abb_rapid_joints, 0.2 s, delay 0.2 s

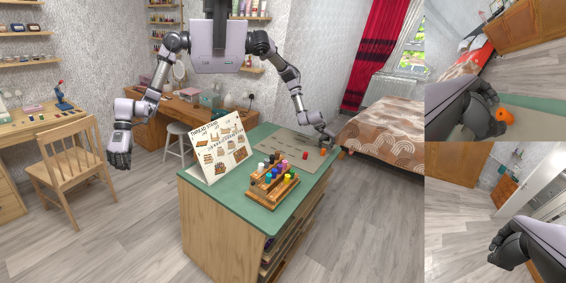R joints 11 25 104 18 -78 14, 530 -410 1007, 0 0 -100, 99 -14 0, 3, tips 15 37 125, 21 56 125, 5 55 125, -12 57 122, -30 57 109. L joints -41 49 82 3 -48 114, 166 684 813, 0 0 -100, -9 -100 0, 38, tips 15 -20 124, 23 -73 125, 5 -73 125, -11 -40 66, -27 -37 59. Torso joints 733. Base. Camera 1251 -177 1510, -86 11 -49, 12 99 2
T_ROB_R: MoveAbsJ [10.8,25.0,104.3,18.3,-77.8,13.6], vmax, fine, tool0;
T_ROB_R: g_MoveTo 3.5;
T_ROB_R: Set_thumb [14.9,37.4,124.9];
T_ROB_R: Set_index [21.2,56.2,125.4];
T_ROB_R: Set_middle [5.0,55.4,124.7];
T_ROB_R: Set_ring [-11.6,56.6,121.7];
T_ROB_R: Set_little [-30.2,57.3,109.3];
T_ROB_L: MoveAbsJ [-41.0,49.4,82.3,3.3,-48.1,113.8], vmax, fine, tool0;
T_ROB_L: g_MoveTo 38.1;
T_ROB_L: Set_thumb [15.2,-20.3,124.3];
T_ROB_L: Set_index [22.9,-73.5,125.4];
T_ROB_L: Set_middle [5.0,-73.3,125.2];
T_ROB_L: Set_ring [-11.3,-40.2,65.7];
T_ROB_L: Set_little [-27.0,-37.4,59.2];
Set_torso [733.1];
Set_base [0.0,0.0,0.0];

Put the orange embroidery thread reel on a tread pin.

T_ROB_R: g_MoveTo 4.0;
T_ROB_R: Set_thumb [14.3,38.0,124.1];
T_ROB_R: Set_index [21.1,56.2,125.4];
T_ROB_R: Set_middle [5.0,56.0,125.3];
T_ROB_R: Set_ring [-11.8,56.5,121.8];
T_ROB_R: Set_little [-30.4,57.2,109.3];
T_ROB_L: MoveAbsJ [-35.9,44.7,76.7,0.8,-46.5,110.1], vmax, fine, tool0;
T_ROB_L: g_MoveTo 37.9;
T_ROB_L: Set_thumb [15.3,-20.4,124.4];
T_ROB_L: Set_index [22.6,-73.1,125.4];
T_ROB_L: Set_ring [-11.3,-40.2,65.8];
T_ROB_L: Set_little [-27.3,-37.3,59.3];
Set_base [0.0,0.1,0.0];
